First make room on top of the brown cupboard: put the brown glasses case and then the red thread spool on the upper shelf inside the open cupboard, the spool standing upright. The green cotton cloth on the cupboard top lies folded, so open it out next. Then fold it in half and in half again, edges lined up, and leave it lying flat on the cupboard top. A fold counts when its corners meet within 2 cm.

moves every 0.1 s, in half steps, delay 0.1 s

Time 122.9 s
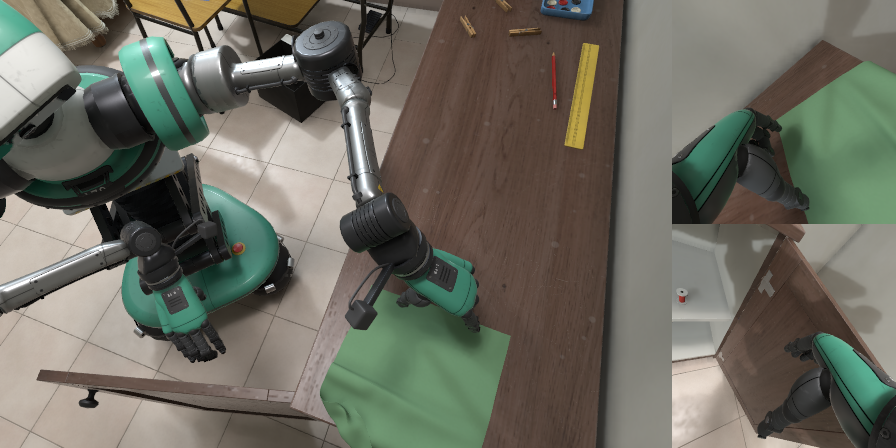C561 R421689302500600500543500410096t515488623i521606624m504606625r487607622l472604602e343616278 L524652293501600500407501537066t515509624i515398625m506457574r490459566l478461560e487612386

L498514499500502500500t500499500i500501500
L500528500
L500536500500504500500
L500534500
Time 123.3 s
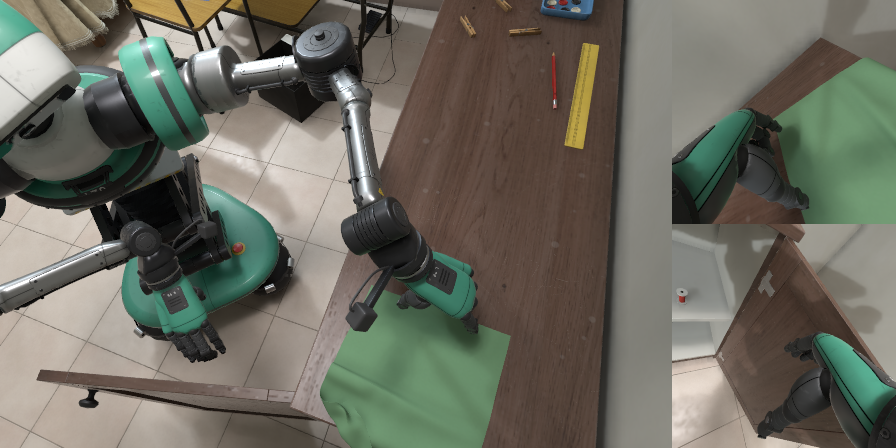C561 R421689302500600500543500410096t515488623i521606624m504606625r487607622l472604602e343616278 L524655292501600500407501537065t515508624i515399625m506457574r490459566l478461560e487613387

L499530502
L499522502
L500510500
hold
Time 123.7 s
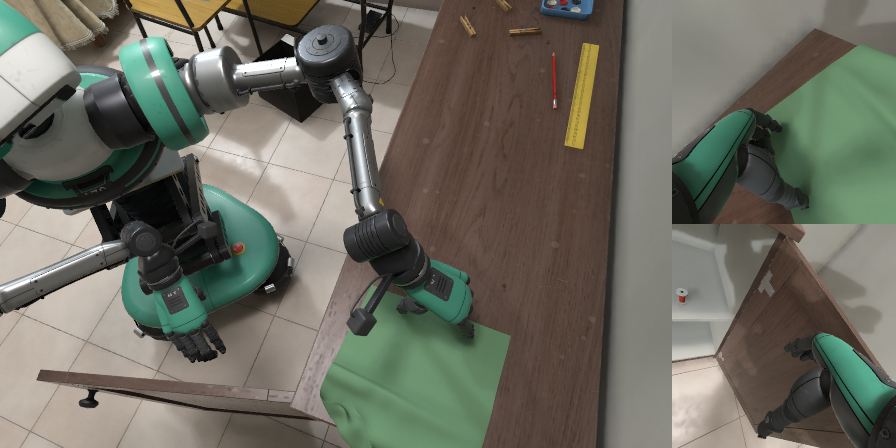C561 R421689302500600499543500410096t515488623i521606624m504606625r487607622l472604602e343615278 L524661292501600500408501539065t514508624i515399625m506457574r490459566l478461560e487615387

Lt501500501
hold
L500504504
L504504519
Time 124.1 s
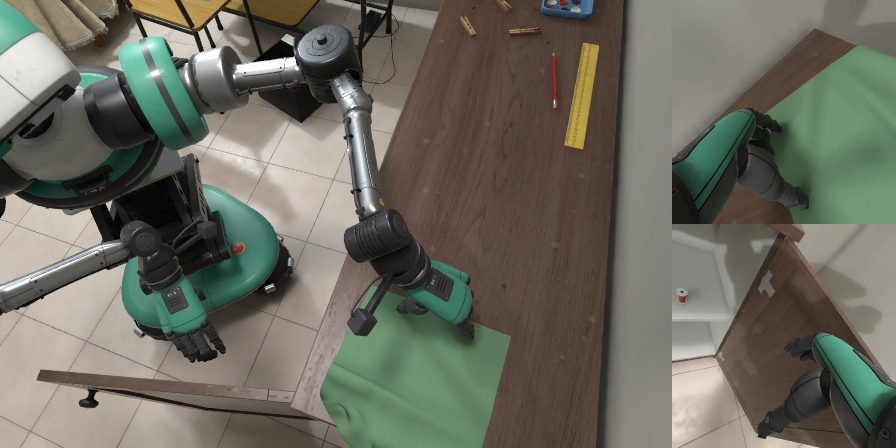C561 R421689302500600500543500410096t515488623i521606624m504606625r487607622l472604602e343616278 L524661292500600500408500539065t515508624i515399625m506457574r490459566l478461560e487615387

L511506538t501500500
L518504554501498498500
L521504563501496498500
L522504566500496500500t498498501
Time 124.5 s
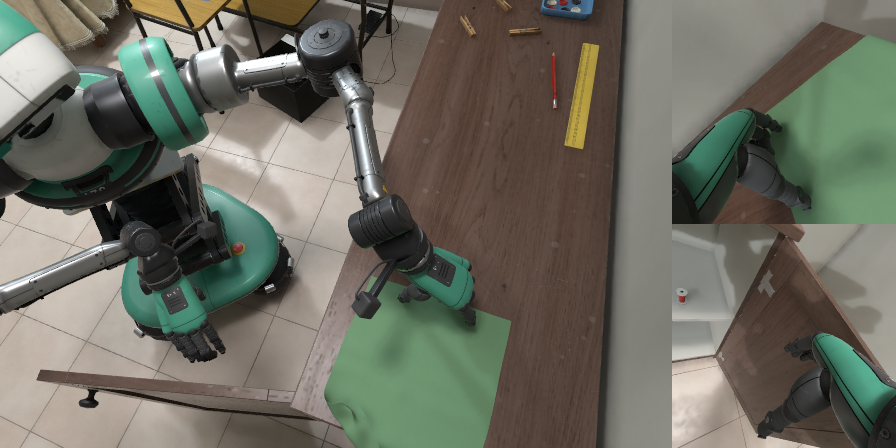C561 R421689302500600500543500410096t515488623i521606624m504606625r487607622l472604602e343616278 L526661299500600500408500538066t517509624i515399625m506457574r490459566l478461560e487616394

L522504566t497497501
L522504566501498498500
L519504567501496498500t497497501
L519506567
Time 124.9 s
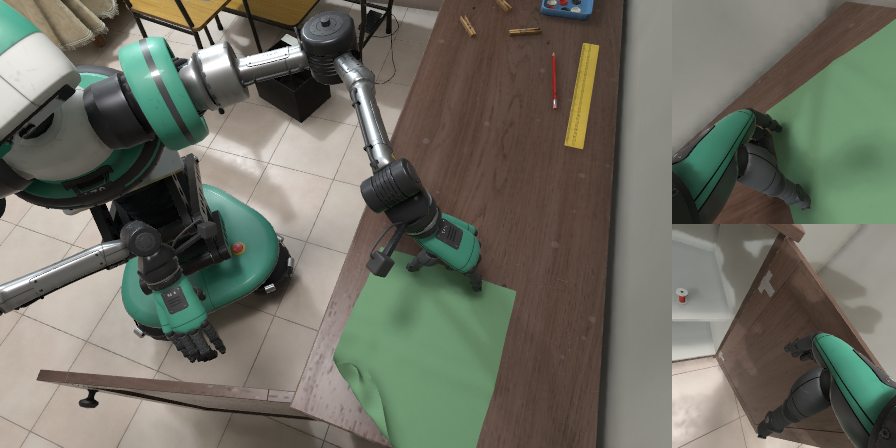C561 R421689302500600500543500410096t515488623i521606624m504606625r487607622l472604602e343616278 L531661313500600499407501536066t516508624i515399625m506457574r490459566l478461560e487621405

L522506566501498498500
L522506566503498499500
L522506566502496501500t497497501
L518504557
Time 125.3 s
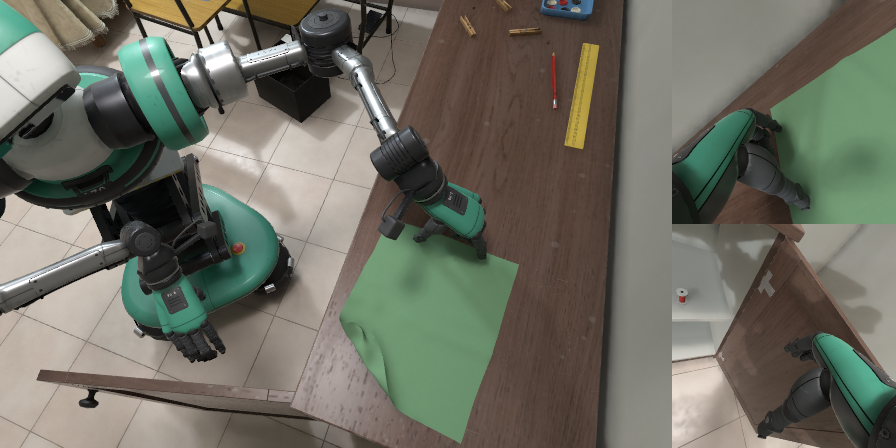C561 R421689302500600500543500410096t515488623i521606624m504606625r487607622l472604602e343616278 L536661328500600500406500533066t516508624i515399625m506457574r490459566l478461560e484627418

L514504545501498498500t498497500
L507504526t498497500
hold
L502504504
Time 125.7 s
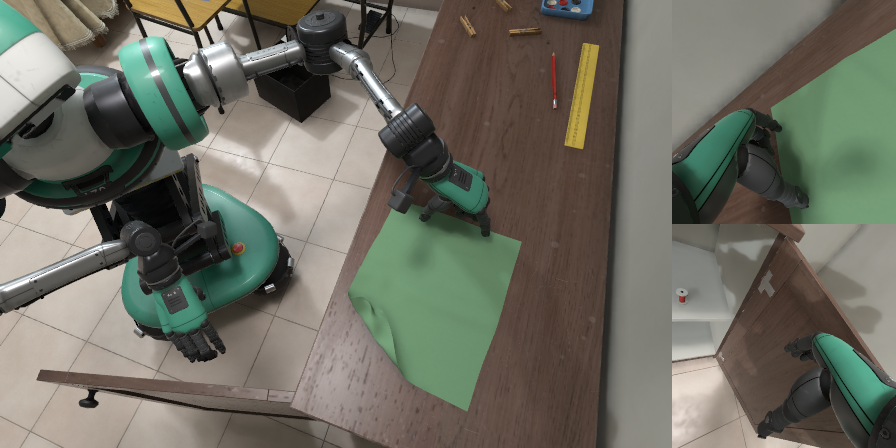C561 R421689302500600500543500410096t515488623i521606624m504606625r487607622l472604602e343616278 L538661336500600500405500532064t514507624i515399625m506457574r490459566l478461560e482630421

Lt499499500
Lt499498501i499502501
L500494500500504500500
L499484497500508500500i500502501
L493484486500514500500t500499500i500501500
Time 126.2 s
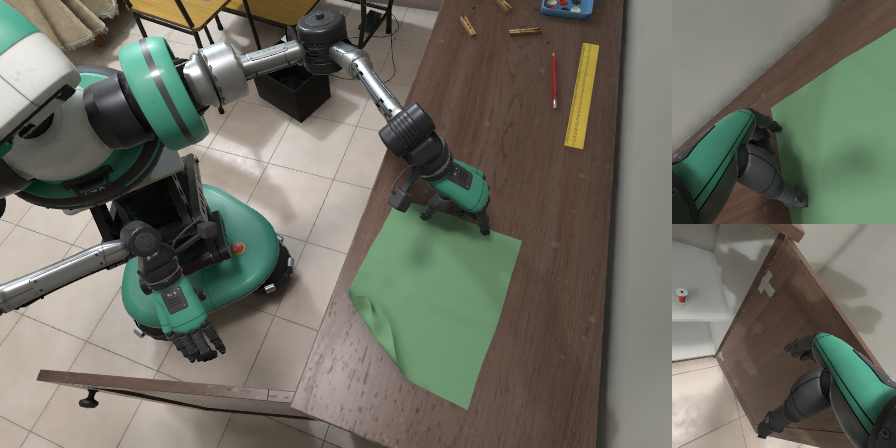C561 R421689302500600500543500410096t515488623i521606624m504606625r487607622l472604602e343616278 L538661336500600500406500533063t514506625i514400625m506457574r490459566l478461560e482630422

L487492475500516500500t501501500i500499500
L488502478500512500500
L493510488500508500500t501502499i500497499
L496514495
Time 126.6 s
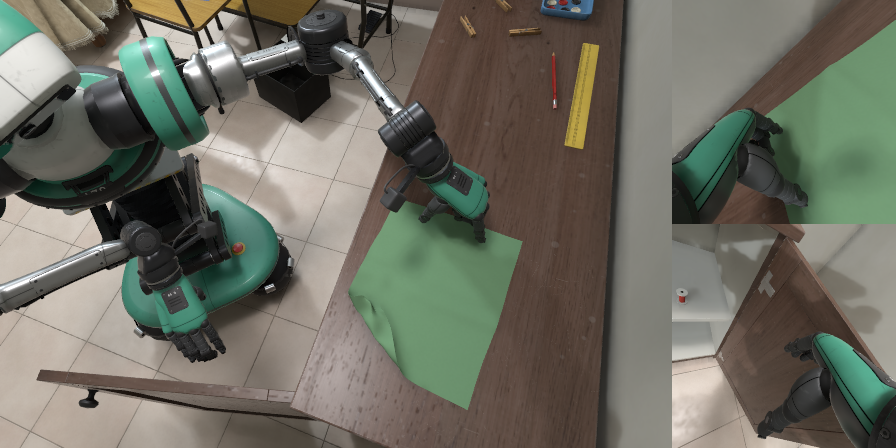C561 R421689302500600499543500410096t515488623i521606624m504606625r487607622l472604602e343616278 L536659332500600501409500542062t514506625i515402626m506457574r490459566l478461560e483629420

L498514499
hold
L499506502i501497499
L497506501500506500500i501497499
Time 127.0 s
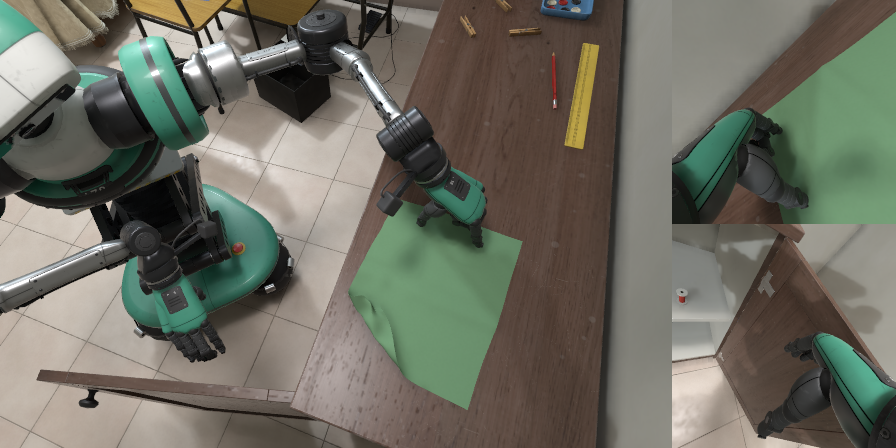C561 R421688302500600499543500410096t515488623i521606624m504606625r487607622l472604602e343616278 L535661331500600500410500544062t514507624i514402626m506457574r490459566l478461560e483629421

L494506501500512500500i501496499
L489506502501520503500t501500501
L486506503501526503500i501496498
L484506502500532500500
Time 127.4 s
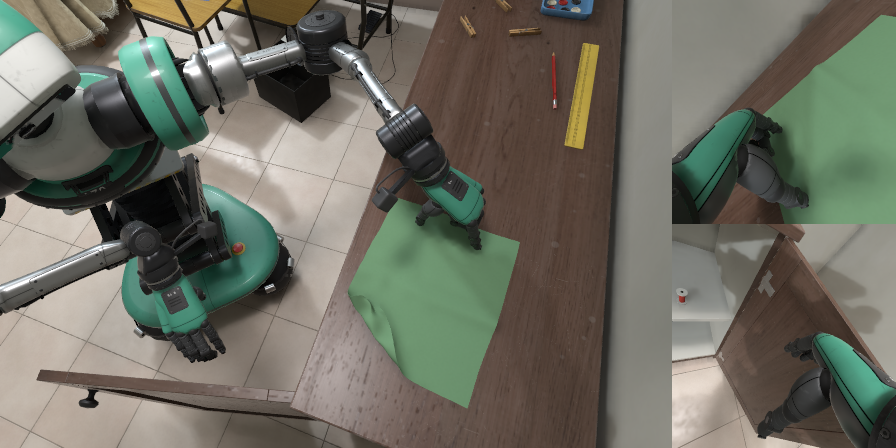C561 R421689302500600500543500410096t515488623i521606624m504606625r487607622l472604602e343616278 L534661331500600500414500551063t515506624i515400625m506457574r490459566l478461560e482630422

L483506504500534500500i501498499
L483506504500534500500t499495501i500503501m501500499r500500499l500500499e493506519
L483506504500534500500i500503501m501500497r500500497l501500497
L483506504500534500500i500503501
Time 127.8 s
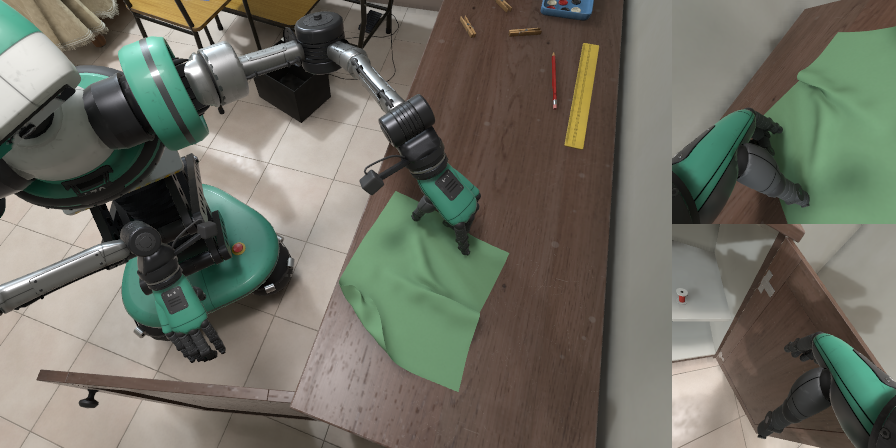C561 R421689302500600500543500410096t515488623i521606624m504606625r487607622l472604602e343616278 L530661331500600500431500573059t516504625i515402626m506457573r490459565l478461559e480632425

L485508505500534500500t499498500m500500497r500500497l501500497
L485508505500532500500m500500497r500500497l500500498
L488508504500528500500m500500497l500500498
L491508503500522500500m500500497r499499498l500499498
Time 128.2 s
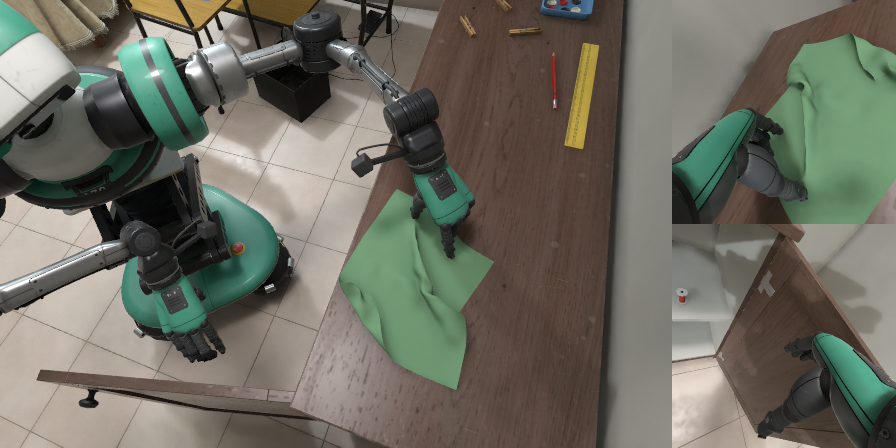C561 R421689302500600500543500410096t515488623i521606624m504606625r487607622l472604602e343616278 L527661332500600500451500587055t515500626i515404626m507456569r491460561l479461556e479633427

L493508503500516500500
Lt500501500
Lt500502500i500499500
Lm500500501
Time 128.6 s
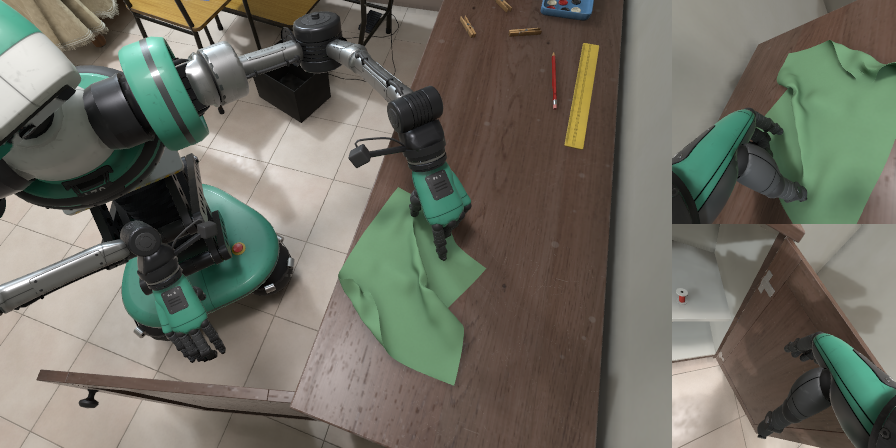C561 R421689302500600500543500410096t515488623i521606624m504606625r487607622l472604602e343616278 L526661332500600500459500591055t515500626i515404626m507456567r490459560l479460554e479633427

Lr500500501l500500501
Lt500499500i500501500
L501508503t500499500r500499500l501500500
L504508505500492500500t500503499i500498499m500500501r500500501l501500501
L509508508500484500500t500508498i500493498m500500504r500500502l501501503
L515508510500476500500t500510498i500490497m500500506r500499504
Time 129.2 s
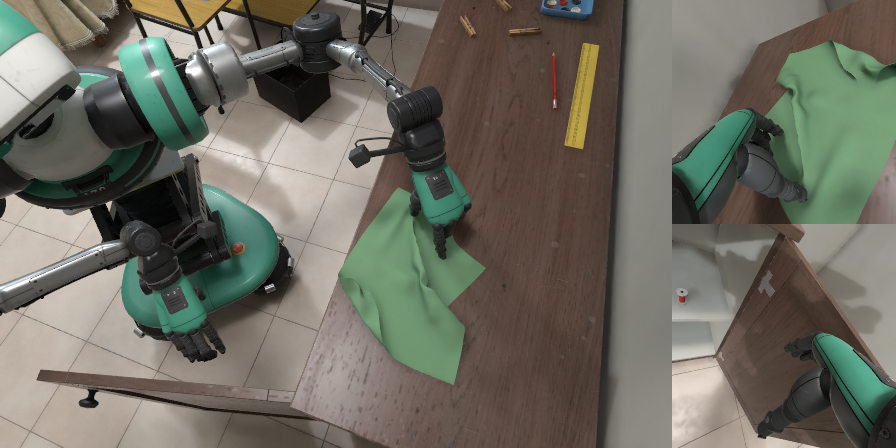C561 R421689302500600499543500410096t515488623i521606624m504606625r487607622l472604602e343616278 L526661332500600500457500590055t515501626i515406627m507456568r490459560l479460555e479634427

L519506512500468500500t500509498i500490497r500499503l500501503
L519506515502464501500t500507498i500491497r500500502
L519504515502462501500i500492497l500500502
L518504516500462500500i500494498r500501501l500500501
